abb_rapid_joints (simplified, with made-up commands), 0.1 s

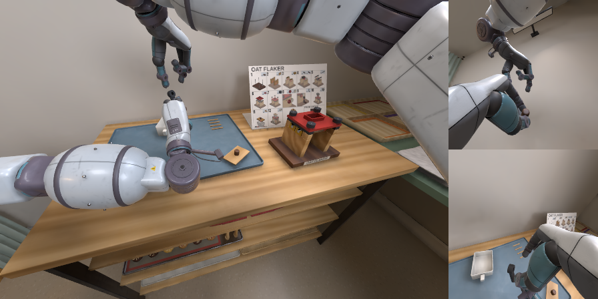R joints 146 16 -85 92 70 -104 116, 795 97 276, 16 19 -97, 76 -65 0, 26, tips 21 26 153, 22 90 155, 9 54 93. L joints 118 41 -99 128 -35 -103 107, 766 85 183, 97 5 -24, -22 -26 -94, 4, tips 22 -42 153, 24 -76 155, 9 -56 78. Torso joints 278. Camera 264 -9 399, 78 -8 -62, -11 -99 0
T_ROB_R: MoveAbsJ [145.8,15.7,-85.2,92.2,69.8,-103.6,115.8], v10, fine, tool0;
T_ROB_R: g_MoveTo 25.9;
T_ROB_R: Set_thumb [21.2,25.8,152.9];
T_ROB_R: Set_index [22.1,89.9,154.7];
T_ROB_R: Set_middle [9.0,54.5,92.7];
T_ROB_L: MoveAbsJ [117.8,41.1,-98.6,128.3,-35.1,-102.7,107.4], v10, fine, tool0;
T_ROB_L: g_MoveTo 3.7;
T_ROB_L: Set_thumb [22.1,-41.9,153.1];
T_ROB_L: Set_index [23.6,-75.9,155.0];
T_ROB_L: Set_middle [9.0,-56.1,78.3];
Set_torso [278.5];

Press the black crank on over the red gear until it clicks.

T_ROB_R: MoveAbsJ [145.1,14.8,-85.5,91.8,69.1,-103.3,116.4], v80, fine, tool0;
T_ROB_R: g_MoveTo 25.4;
T_ROB_R: Set_thumb [21.9,26.6,152.8];
T_ROB_R: Set_index [22.0,89.9,154.7];
T_ROB_R: Set_middle [8.9,54.5,92.8];
T_ROB_L: g_MoveTo 0.0;
T_ROB_L: Set_thumb [24.3,-56.1,149.0];
T_ROB_L: Set_index [25.6,-61.8,150.7];
T_ROB_L: Set_middle [9.0,-56.1,78.2];
